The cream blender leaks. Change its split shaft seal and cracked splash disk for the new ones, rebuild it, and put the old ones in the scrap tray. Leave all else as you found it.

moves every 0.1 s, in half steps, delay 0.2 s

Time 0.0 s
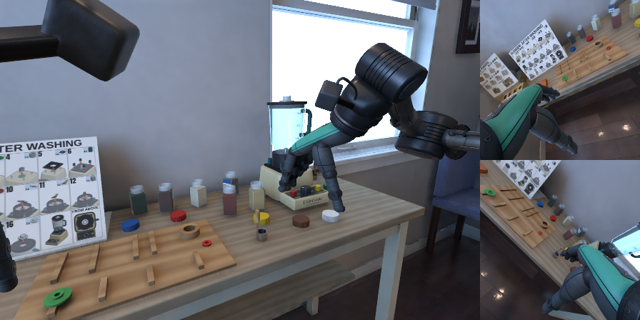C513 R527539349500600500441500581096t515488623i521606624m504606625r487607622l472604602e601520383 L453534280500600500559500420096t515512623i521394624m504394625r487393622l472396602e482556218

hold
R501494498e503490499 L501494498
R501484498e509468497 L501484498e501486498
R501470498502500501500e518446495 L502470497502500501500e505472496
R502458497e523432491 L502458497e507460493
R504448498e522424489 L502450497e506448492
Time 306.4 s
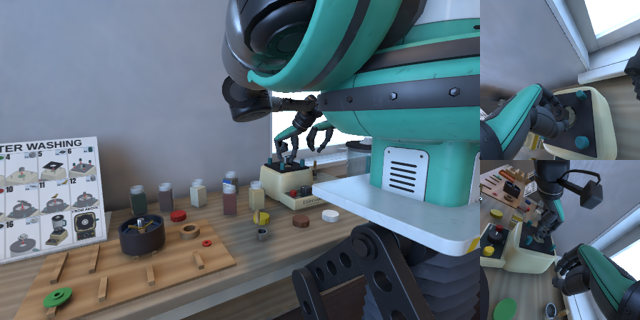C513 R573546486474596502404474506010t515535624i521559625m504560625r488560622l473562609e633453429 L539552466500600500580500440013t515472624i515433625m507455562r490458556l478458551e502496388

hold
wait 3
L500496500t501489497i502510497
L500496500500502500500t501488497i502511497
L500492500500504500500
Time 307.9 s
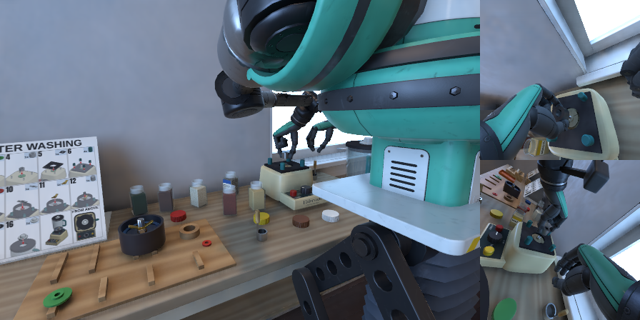C513 R573546486474596502404474506010t515535624i521559625m504560625r488560622l473562609e633452429 L539548466500600500571500430012t515471624i516433625m507455562r490458556l478458551e496494387

L491496496500540500500e449492489
L491496496500540500500
L492496497500538500500
L492498497501538498500
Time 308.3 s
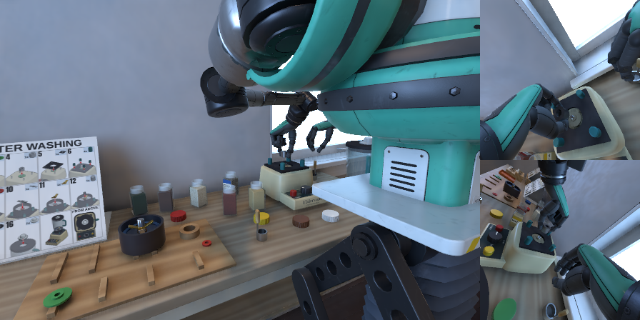C513 R573546486474596502404474506010t515535624i521559625m504560625r488560622l473562609e633453429 L537547465500600500549500413012t515471624i516433625m507455562r490458556l478458551e486493385

L492498497501540498500
L491498496500540500500
L492498494500538500500
L492498494500538500500
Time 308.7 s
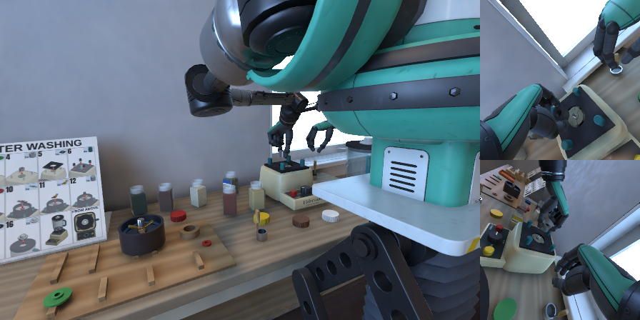C513 R573546486474596502404474506010t515535624i521559625m504560625r488560622l473562609e633453429 L536546464500600500524500403012t515471624i516433625m507455562r490458556l478458551e478492382

L491500496500540500500e467492485
L491498496500540500500e470490484
L491498496499538497500e471492485
L491498496499538497500
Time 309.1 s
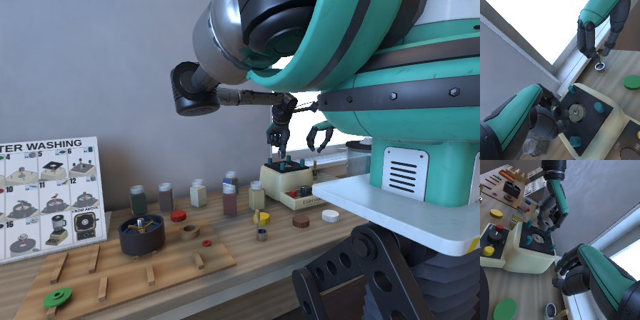C513 R573546486474596502404474506010t515535624i521559625m504560625r488560622l473562609e633453429 L534547463499600500496500400012t515471624i516433625m507455562r490458556l478458551e472491379

L489500495500540500500
L489500495500540500500
L489502495500538500500
L491502496500538500500
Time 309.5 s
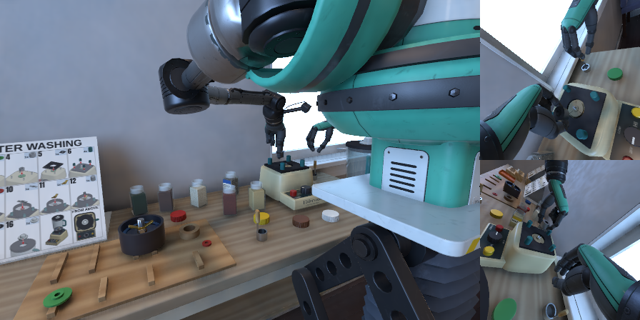C513 R573546486474596502404474506010t515535624i521559625m504560625r488560622l473562609e633453429 L532546463500600500469500405012t515471624i516433625m507455562r490458556l478458551e468490376

L489500498500540500500
L492502497501540498500
L493504495501540498500
L492504494500540500500
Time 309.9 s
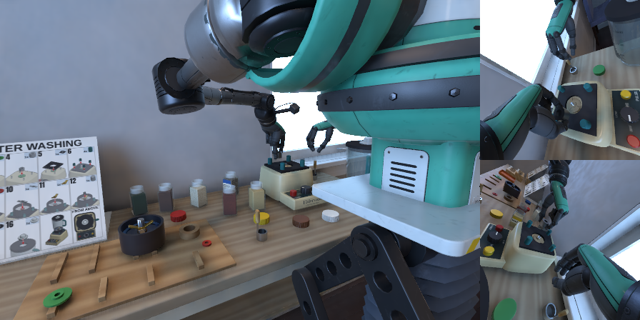C513 R573546486474596502404474506010t515535624i521559625m504560625r488560622l473562609e633453429 L530547462500600500444500417012t515471624i516433625m507455562r490458556l478458551e466491375

L492504494500540500500
L493514495500530500500
L494522498500520500500e509506504
L496526499499512502500
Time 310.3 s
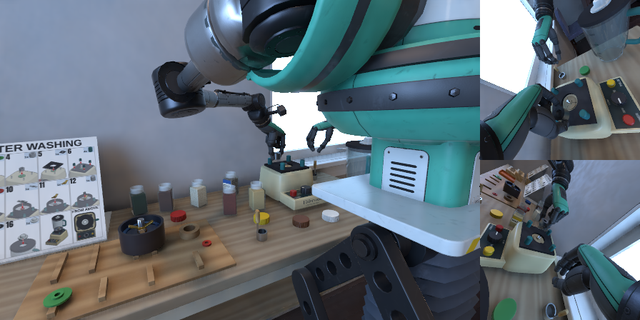C513 R573546486474596502404474506010t515535624i521559625m504560625r488560622l473562609e633453429 L528549461500600501425501434012t515471624i516433625m507455562r490458556l478458551e467493375

L498522499500510500500t502488496i501511497r499499500
L501518498
L500508500500504500500
L500502500
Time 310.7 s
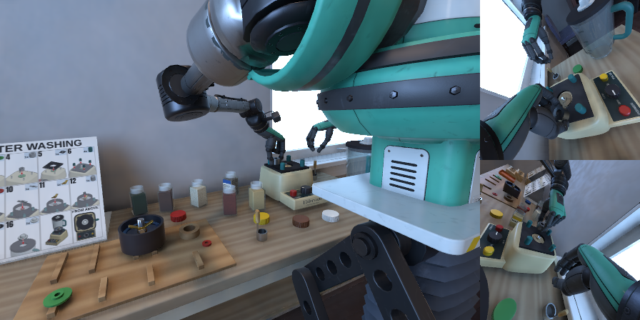C513 R573546486474596502404474506010t515535624i521559625m504560625r488560622l473562609e633452429 L528554461500600500420500440012t516471624i515433625m507455562r490457556l478458551e468494375

hold
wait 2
L500500500
L500502500
L502502501
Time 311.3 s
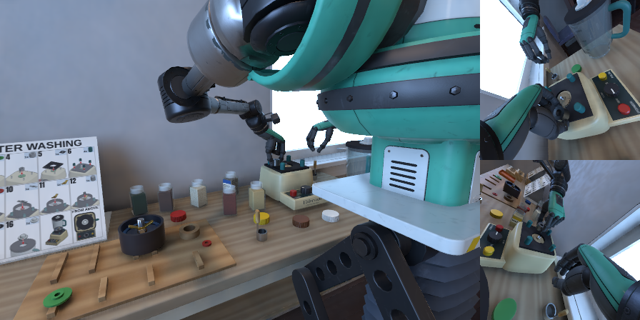C513 R573546486474596502404474506010t515535624i521559625m504560625r488560622l473562609e633452429 L528554461500600500420500440012t516471624i515433625m507455562r490457556l478458551e469495375

L502504501
L502504501t500489497
L500504500
L500504500
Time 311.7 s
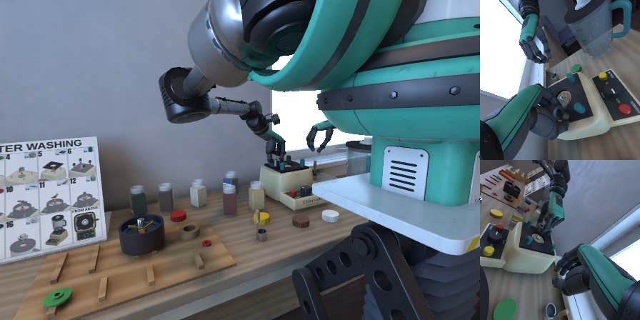C513 R573546486474596502404474506010t515535624i521559625m504560625r488560622l473562609e633452429 L528555461500600500420500440012t516471624i515433625m507455562r490457556l478458551e469495375

L500504500
L500506500
L500498500
L498498499
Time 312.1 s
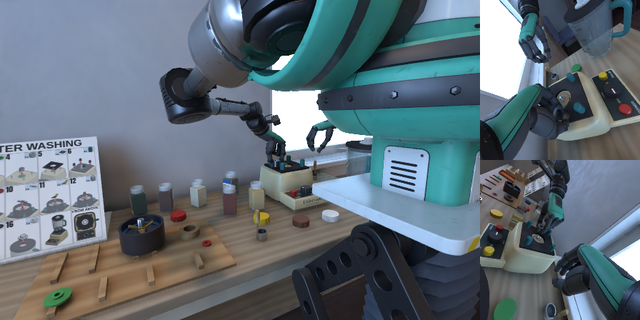C513 R573546486474596502404474506010t515535624i521559625m504560625r488560622l473562609e633452429 L528555461500600500420500440012t516471624i515433625m507455562r490457556l478458551e469495375

hold
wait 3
Lt500494499i501506499
L500500500t501500500i500501500
Lt500501500i500499500
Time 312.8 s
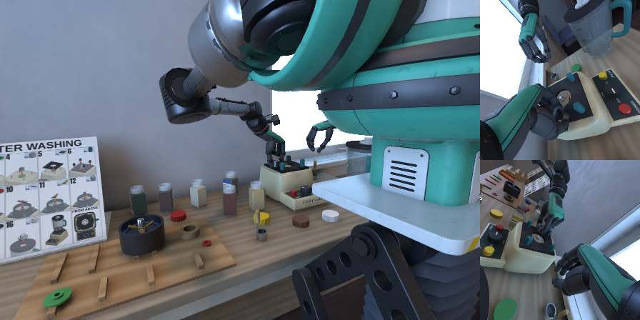C513 R573546486474596502404474506010t515535624i521559625m504560625r488560622l473562609e633452429 L528555461500600500420500440012t516471624i515433625m507455562r490457556l478458551e469495375

Lt500501500i500498500
L501500498t500501500i500498500
Lt500502500i500498500
hold
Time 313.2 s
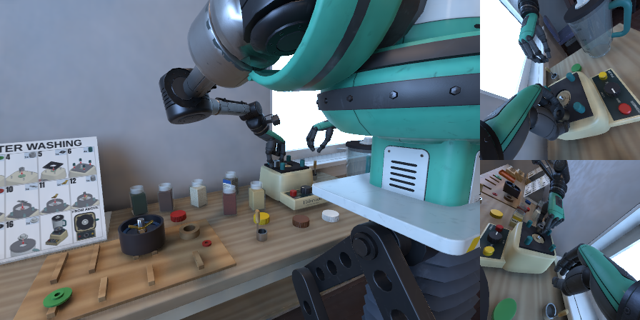C513 R573546486474596502404474506010t515535624i521559625m504560625r488560622l473562609e633452429 L528555461500600500420500440016t516474624i515431625m507455562r490457556l478458551e469495375

L500500500
Lt500502500m500501502r500501502l500501501
Lt499502500m500502506r500502503l501502503
Lt499502500i500499500m500502507r501503504l501503504
